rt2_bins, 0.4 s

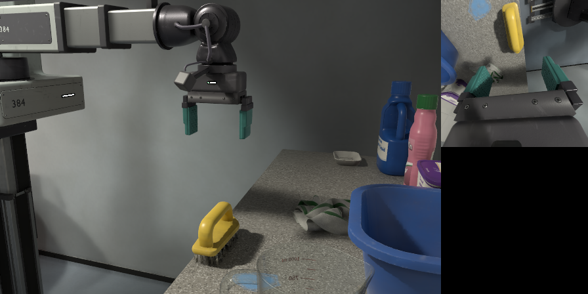R 614 -35 240, 0 0 -100, -100 0 0, 94. Base. Camera 855 -698 381, -32 91 -24, 94 33 0

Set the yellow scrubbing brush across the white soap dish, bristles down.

0 128 128 96 128 128 128 0 128 128 128
